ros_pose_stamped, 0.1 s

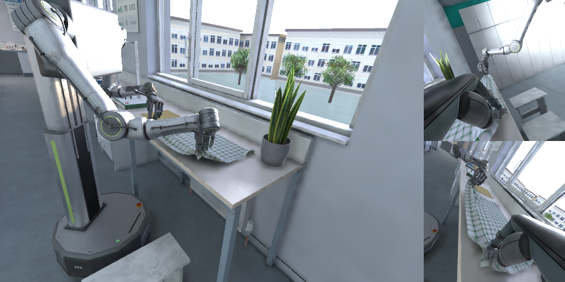R 647 -168 962, -3 20 -98, -17 96 20, 0, tips 17 49 149, 26 61 150, 2 57 149, -15 57 144, -33 60 129. L 287 194 961, 6 -50 -86, -64 64 -42, 0, tips 18 -46 148, 27 -62 150, 2 -59 149, -15 -57 145, -33 -60 130. Camera 738 -1000 1380, -4 91 -41, 99 8 9
right_pose: {position: {x: 0.6468, y: -0.1678, z: 0.9617}, orientation: {x: 0.085, y: -0.991, z: -0.102, w: 0.008}}
right_gripper: {position: 0.0000}
right_thumb: {thumb_x: 0.0173, thumb_y: 0.0487, thumb_z: 0.1486}
right_index: {index_x: 0.0262, index_y: 0.0612, index_z: 0.1500}
right_middle: {middle_x: 0.0023, middle_y: 0.0575, middle_z: 0.1493}
right_ring: {ring_x: -0.0150, ring_y: 0.0575, ring_z: 0.1443}
right_little: {little_x: -0.0331, little_y: 0.0597, little_z: 0.1295}
left_pose: {position: {x: 0.2869, y: 0.1941, z: 0.9613}, orientation: {x: 0.338, y: -0.905, z: 0.253, w: 0.060}}
left_gripper: {position: 0.0000}
left_thumb: {thumb_x: 0.0180, thumb_y: -0.0463, thumb_z: 0.1483}
left_index: {index_x: 0.0266, index_y: -0.0621, index_z: 0.1502}
left_middle: {middle_x: 0.0020, middle_y: -0.0587, middle_z: 0.1492}
left_ring: {ring_x: -0.0148, ring_y: -0.0571, ring_z: 0.1449}
left_little: {little_x: -0.0332, little_y: -0.0596, little_z: 0.1299}

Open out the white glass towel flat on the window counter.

right_pose: {position: {x: 0.6452, y: -0.1703, z: 0.9587}, orientation: {x: 0.090, y: -0.991, z: -0.102, w: 0.003}}
right_thumb: {thumb_x: 0.0235, thumb_y: 0.0909, thumb_z: 0.1265}
right_index: {index_x: 0.0221, index_y: 0.0353, index_z: 0.1380}
right_middle: {middle_x: 0.0057, middle_y: 0.0460, middle_z: 0.1430}
right_ring: {ring_x: -0.0151, ring_y: 0.0576, ring_z: 0.1444}
right_little: {little_x: -0.0330, little_y: 0.0602, little_z: 0.1299}
left_pose: {position: {x: 0.2856, y: 0.1922, z: 0.9587}, orientation: {x: 0.338, y: -0.904, z: 0.255, w: 0.065}}
left_thumb: {thumb_x: 0.0230, thumb_y: -0.0891, thumb_z: 0.1264}
left_index: {index_x: 0.0220, index_y: -0.0353, index_z: 0.1380}
left_middle: {middle_x: 0.0054, middle_y: -0.0474, middle_z: 0.1431}
left_ring: {ring_x: -0.0148, ring_y: -0.0578, ring_z: 0.1449}
left_little: {little_x: -0.0331, little_y: -0.0596, little_z: 0.1299}
